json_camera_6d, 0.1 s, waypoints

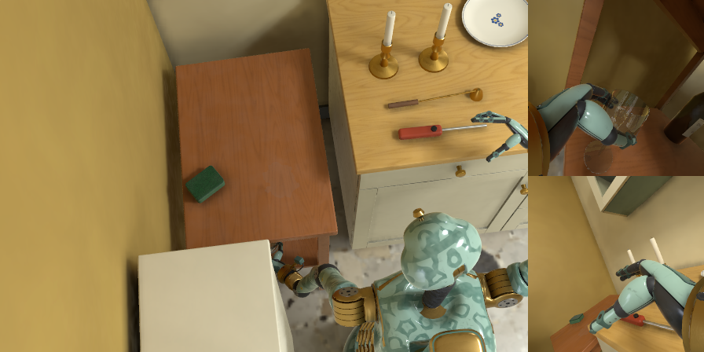R 527 -89 1609, -94 32 14, -32 -95 3, 81, tips 13 -10 103, 18 89 104, 3 90 105. L 14 217 2171, -3 -73 68, 99 -9 -5, 62, tips 13 -4 104, 18 -77 105, 3 -79 105. Camera 2499, -8 -39 -92
{"right": {"position": [0.527, -0.089, 1.609], "rotation": [-0.143, 0.016, -0.990, -0.319, -0.947, 0.031], "gripper": 0.081, "thumb": [0.013, -0.010, 0.103], "index": [0.018, 0.089, 0.104], "middle": [0.003, 0.090, 0.105]}, "left": {"position": [0.014, 0.217, 2.171], "rotation": [-0.101, -0.677, -0.729, 0.994, -0.092, -0.052], "gripper": 0.062, "thumb": [0.013, -0.004, 0.104], "index": [0.018, -0.077, 0.105], "middle": [0.003, -0.079, 0.105]}}

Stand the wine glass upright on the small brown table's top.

{"right": {"position": [0.527, -0.089, 1.609], "rotation": [-0.144, 0.018, -0.989, -0.320, -0.947, 0.029], "gripper": 0.081, "thumb": [0.013, -0.010, 0.103], "index": [0.018, 0.089, 0.104], "middle": [0.003, 0.090, 0.105]}, "left": {"position": [0.012, 0.208, 2.149], "rotation": [-0.105, -0.678, -0.727, 0.994, -0.099, -0.051], "gripper": 0.047, "thumb": [0.014, -0.023, 0.103], "index": [0.017, -0.065, 0.105], "middle": [0.003, -0.071, 0.104]}}
